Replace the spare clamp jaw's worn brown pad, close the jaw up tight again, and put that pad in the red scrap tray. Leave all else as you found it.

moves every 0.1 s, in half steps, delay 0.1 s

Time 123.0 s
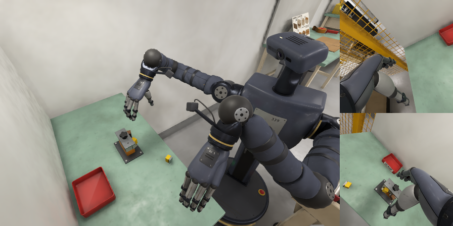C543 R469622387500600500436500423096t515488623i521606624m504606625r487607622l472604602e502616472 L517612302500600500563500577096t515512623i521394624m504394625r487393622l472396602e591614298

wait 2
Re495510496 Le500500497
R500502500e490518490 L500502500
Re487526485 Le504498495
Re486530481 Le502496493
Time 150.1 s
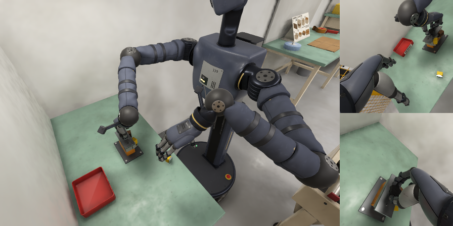C543 R443655381500600500442500581029t515527625i524569626m506573626r490540566l479539560e455584436 L505618334499600500598501519096t515512623i521394624m504394625r487393622l472396602e594605307

Rt502524491i498484495m499486495
Ri498487496r500500497l501500497
Rt503524491i498487496m500487495r500500497
Rr500500497l501500498
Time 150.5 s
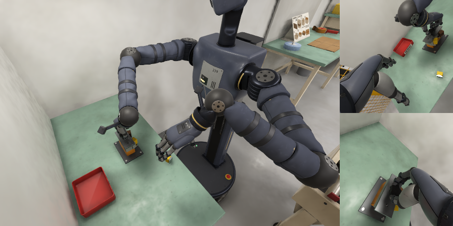C543 R443655381500600500442500581023t515529624i524565625m505570625r490540563l479540557e455584436 L505618334499600500598500519096t515512623i521394624m504394625r487393622l472396602e594605307

Rr500500497l500500498
Rr500500497l500500498
R500500500500498500500
R501498502500484500500m501488496r500501497l500501498
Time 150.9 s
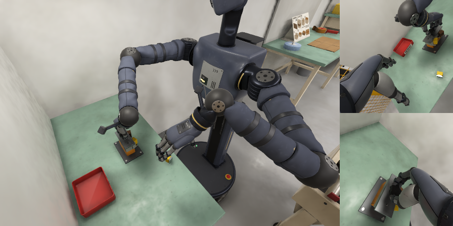C543 R443655381500600500442500581023t515529624i524565625m505569625r490540560l479540554e455584436 L505618334499600500598501519096t515512623i521394624m504394625r487393622l472396602e594605307

R501498502500470500500
R498498501500464500500
R498498501498462501500r499501499l500501498
R498498501498462501500
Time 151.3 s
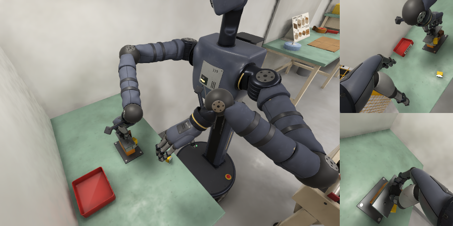C543 R443655381500600500426500567023t515529624i524564625m506569625r490541557l479541553e454583439 L505618334499600500598501519096t515512623i521394624m504394625r487393622l472396602e594605307

R498498501500462500500
R497500500500462500500t503526491i498486496m500487496r500501499e493482520
R497500500500462500500t503529489i497485495m500486495
R497500500500464500500t504533486i497483494m500484494r500502499
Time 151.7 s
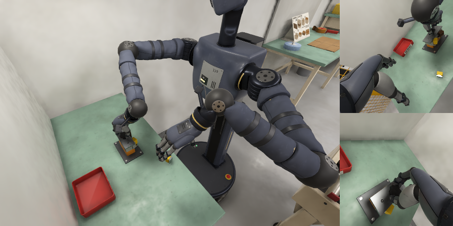C543 R443655381499600500410500544023t515529624i524564625m506569625r490542556l478541551e452580443 L505618334499600500598501519096t515512623i521394624m504394625r487393622l472396602e594605307

R497500500500464500500t505534485
R497500500500462500500
R497500500500462500500
R497500500500462500500
